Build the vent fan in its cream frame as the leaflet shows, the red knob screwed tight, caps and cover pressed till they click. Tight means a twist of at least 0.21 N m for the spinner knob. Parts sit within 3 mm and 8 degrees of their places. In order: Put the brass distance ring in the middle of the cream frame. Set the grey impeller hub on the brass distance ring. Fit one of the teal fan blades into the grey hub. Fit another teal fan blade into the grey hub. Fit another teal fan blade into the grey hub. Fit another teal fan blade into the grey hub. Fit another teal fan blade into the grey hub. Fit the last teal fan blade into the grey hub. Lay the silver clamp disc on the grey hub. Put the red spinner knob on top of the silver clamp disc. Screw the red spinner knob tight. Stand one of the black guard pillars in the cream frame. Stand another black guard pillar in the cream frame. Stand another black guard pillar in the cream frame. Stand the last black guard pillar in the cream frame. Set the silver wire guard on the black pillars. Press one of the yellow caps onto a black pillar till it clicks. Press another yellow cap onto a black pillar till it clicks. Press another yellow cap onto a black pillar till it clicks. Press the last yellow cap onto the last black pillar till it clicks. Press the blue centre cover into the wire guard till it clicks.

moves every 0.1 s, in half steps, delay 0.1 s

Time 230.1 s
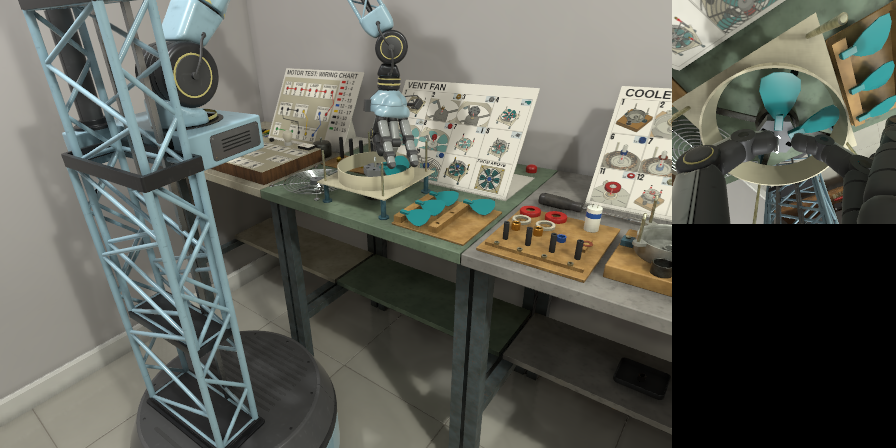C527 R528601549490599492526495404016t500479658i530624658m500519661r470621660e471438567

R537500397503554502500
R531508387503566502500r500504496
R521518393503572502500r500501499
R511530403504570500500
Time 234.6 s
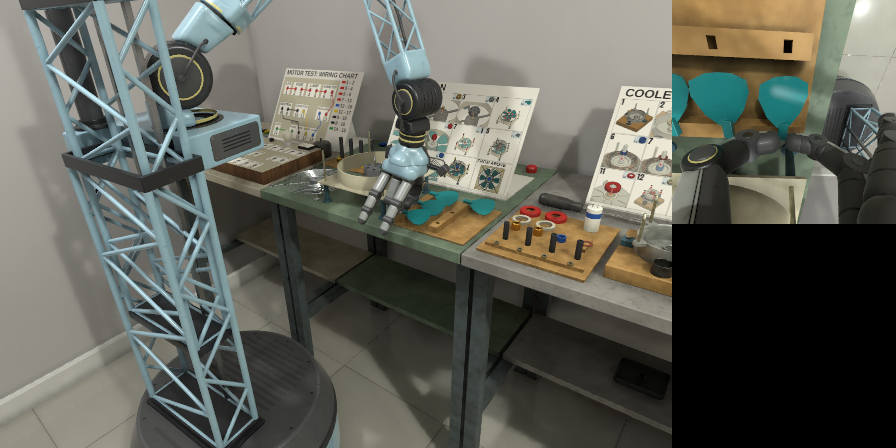C527 R534624508490599510431500427004t500484658i530618663m500511660r470621660e503455544

R500464500
R499448502500496500500
R499442506500486500500
R499430522500458500500
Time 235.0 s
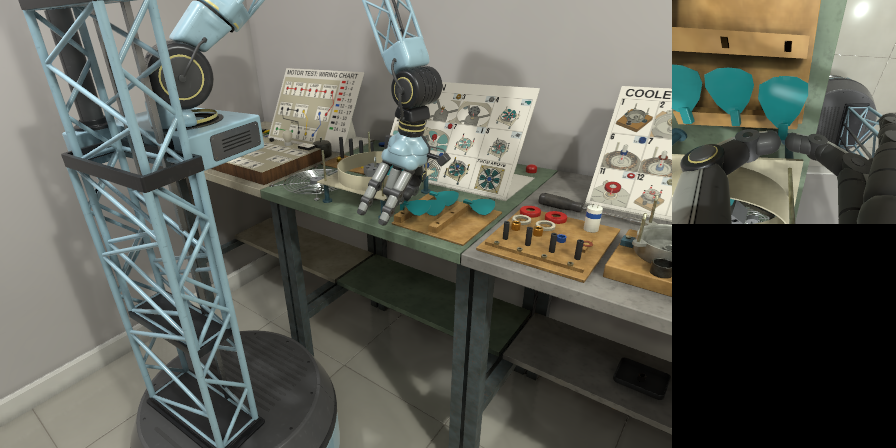C527 R534616508490599510433500426004t500484658i530618662m500511660r470621660e499451545

R494422540498430499500
R486426558498414499500
R480440569498408499500
R472456574498406499500
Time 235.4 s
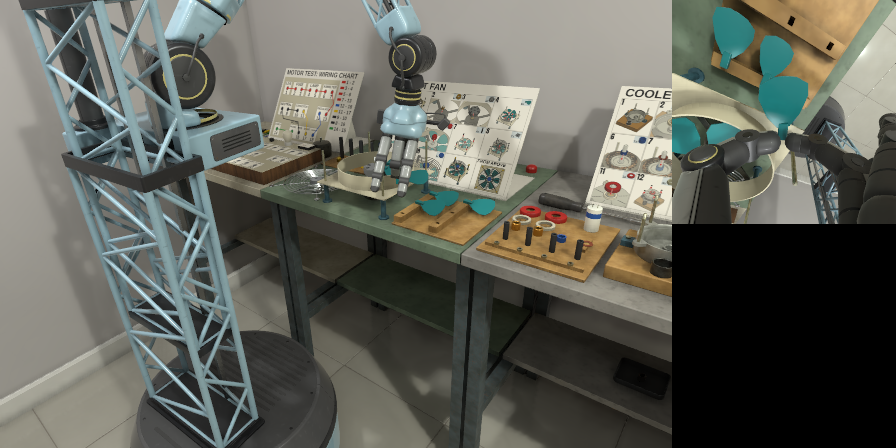C527 R532601517488599503475500403004t500484658i530618662m500511660r470621660e485439549

R465468579498406499500
R459482585498406499500
R456490587499408497500
R450498589501408498500
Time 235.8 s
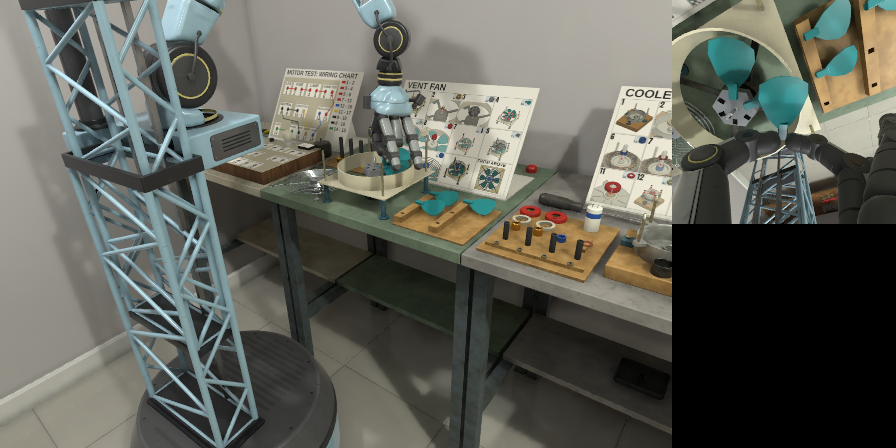C527 R525595533491599494542498409004t500484658i530618662m500511660r470621660e471431553

R448500588501410498500
R465502579503418499500
R488504567503428499500
R520508546503442499500
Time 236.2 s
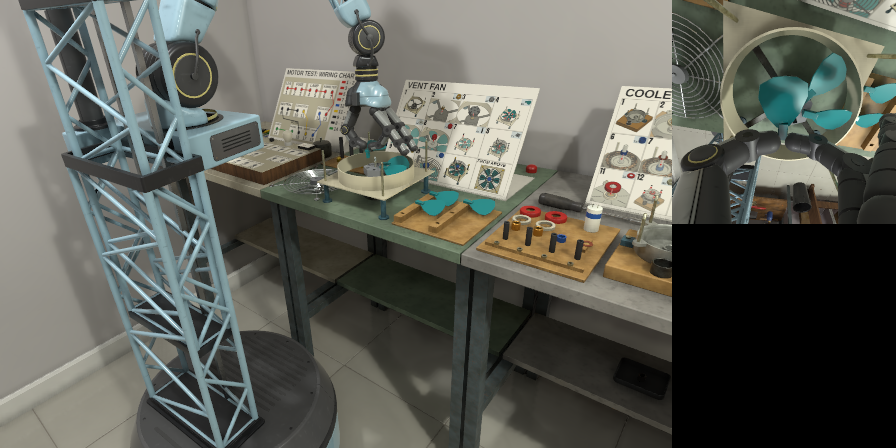C527 R517595551498599490587497450004t500484658i530618662m500511660r470621660e461427555

R538514530503456499500
R535526515502476501500
R520532505500490500500
R506524501
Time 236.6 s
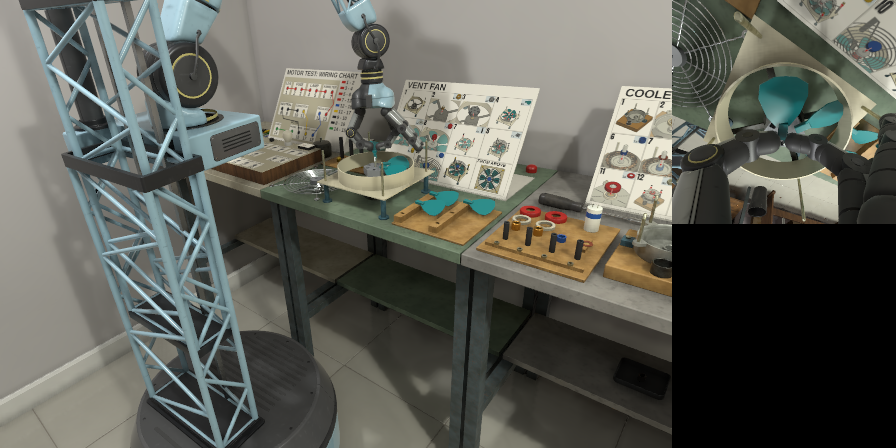C527 R523599556500600490597498476004t500484658i530618662m500511660r470621660e465429556

R500508500501500498500
hold
hold
R503500499501506510500
